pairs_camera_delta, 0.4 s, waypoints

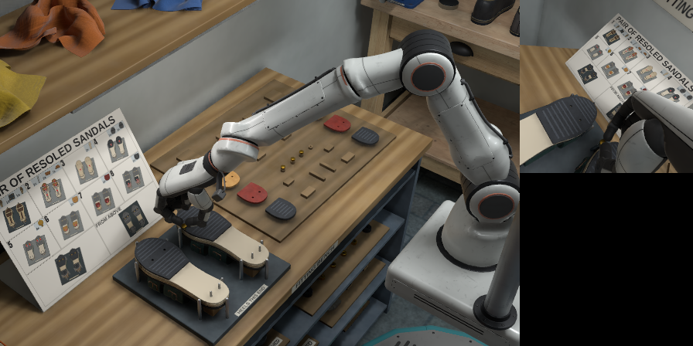R -176 121 1690, 0 75 66, -97 -16 18, 0, tips 24 53 155, 26 79 157, 9 64 89, -14 60 80, -31 59 73. Base. Camera 2130, 2 -75 -66

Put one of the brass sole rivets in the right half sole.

position x=-66 y=+56 z=-59 rotation rx=-0.6 ry=-12.6 rz=-10.5 thumb thumb_x=+1 thumb_y=+7 thumb_z=-3 index index_x=+1 index_y=-7 index_z=-4 middle middle_x=+0 middle_y=+0 middle_z=+0 ring ring_x=+0 ring_y=+0 ring_z=+0 little little_x=+1 little_y=-1 little_z=+0 | base forward=+0 left=+0 turn_left=+0.0
